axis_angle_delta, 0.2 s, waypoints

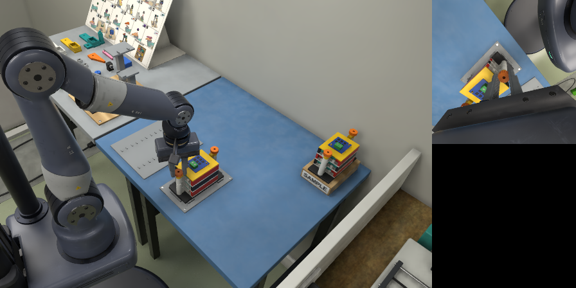R 338 15 107, 0 0 -100, -98 21 0, 22. Base. Camera 72 -612 878, 38 61 -70, 87 -49 4

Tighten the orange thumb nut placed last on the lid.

position: 0.0 0.1 0.1; rotation: 0.00 0.00 -1.00 29.6; gripper: 0.0
base: 0.0 0.0 0.0
